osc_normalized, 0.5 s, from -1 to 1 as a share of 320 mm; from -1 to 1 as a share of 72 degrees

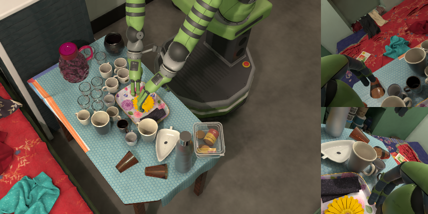R 609 165 739, 0 -1 -100, 73 69 0, 50, tips 15 8 146, 23 73 143, 6 73 143. L 640 333 866, 0 0 -100, -100 0 0, 118, tips 15 27 141, 23 -110 144, 6 -110 144. Camera 1122 996 2116, -32 -42 -85, -78 63 -2

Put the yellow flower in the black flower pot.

[0.000, 0.012, -0.009, 0.001, 0.000, 0.003, 0.15, 0.000, 0.000, 0.000, 0.000, 0.000, 0.000, 0.000, 0.000, 0.000, 0.000, 0.000, 0.000, 0.000, 0.000, 0.000, -1.00, 0.000, 0.000, 0.000, 0.000, 0.000, 0.000, 0.000, 0.000, 0.000]
